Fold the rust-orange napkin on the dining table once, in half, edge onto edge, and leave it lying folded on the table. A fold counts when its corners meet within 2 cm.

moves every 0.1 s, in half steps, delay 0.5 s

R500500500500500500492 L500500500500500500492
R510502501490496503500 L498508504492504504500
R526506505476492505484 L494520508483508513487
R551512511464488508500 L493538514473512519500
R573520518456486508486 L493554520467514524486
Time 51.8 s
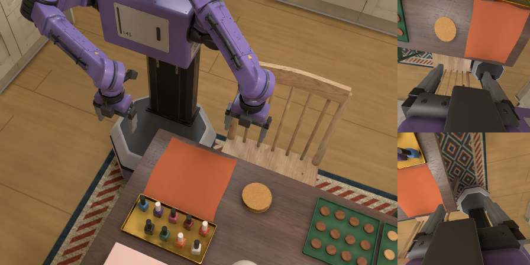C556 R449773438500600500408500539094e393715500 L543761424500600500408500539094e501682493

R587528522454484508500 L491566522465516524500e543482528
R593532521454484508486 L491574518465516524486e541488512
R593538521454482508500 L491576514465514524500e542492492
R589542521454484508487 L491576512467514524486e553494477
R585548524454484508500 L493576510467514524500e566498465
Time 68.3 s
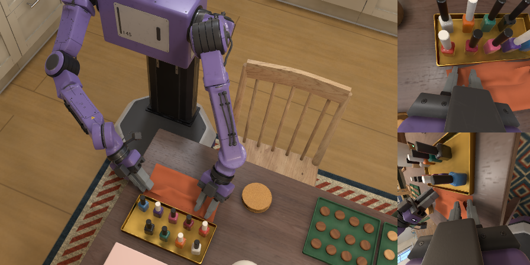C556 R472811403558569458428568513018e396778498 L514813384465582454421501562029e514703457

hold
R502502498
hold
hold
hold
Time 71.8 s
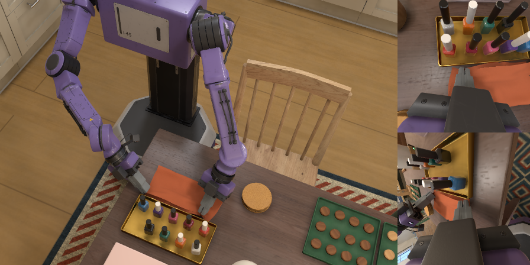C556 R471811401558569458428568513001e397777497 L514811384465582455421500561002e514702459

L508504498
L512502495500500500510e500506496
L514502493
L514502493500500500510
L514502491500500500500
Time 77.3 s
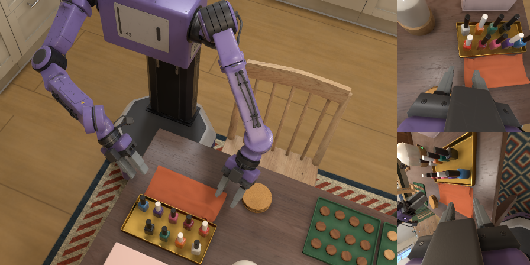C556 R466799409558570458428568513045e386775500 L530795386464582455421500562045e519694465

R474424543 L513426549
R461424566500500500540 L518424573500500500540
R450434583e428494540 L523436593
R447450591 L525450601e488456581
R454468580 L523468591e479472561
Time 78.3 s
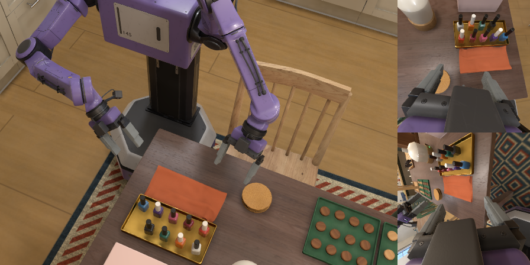C556 R456782426558569457428568513094e370772508 L535779405465581454421500561094e515682484

L500500502
hold
hold
hold
hold
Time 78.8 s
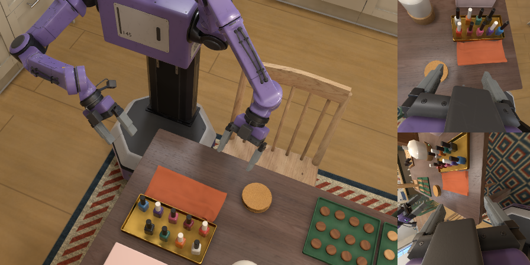C556 R453781430558570458428568513094e366772511 L536778411465582455421500562094e512682486

hold
hold
hold
hold
hold
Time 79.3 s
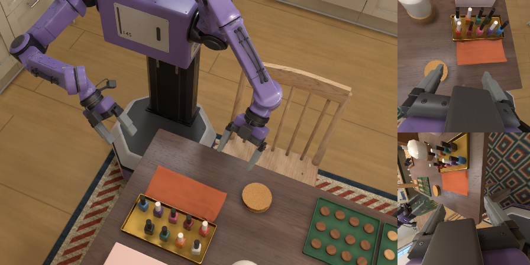C556 R453781430558570458428568513094e366772511 L536778411464582455421500562094e512682486

hold
hold
hold
hold
hold
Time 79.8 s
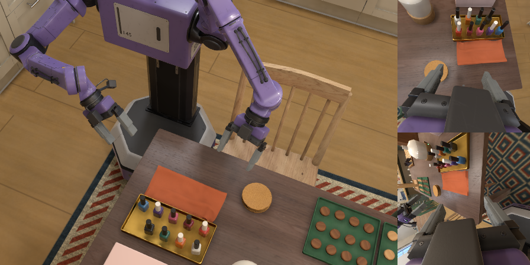C556 R453781430558570458428568513094e366772511 L536778411464582455421500562094e512682486

hold
hold
hold
hold
hold
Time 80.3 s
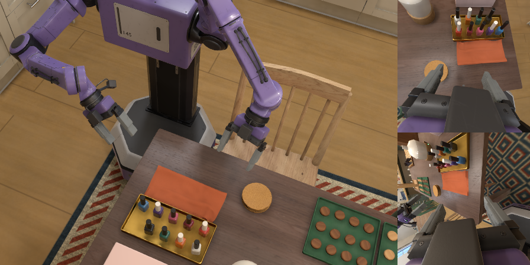C556 R453781430558570458428568513094e366772511 L536778411464582455421500562094e512682486

done
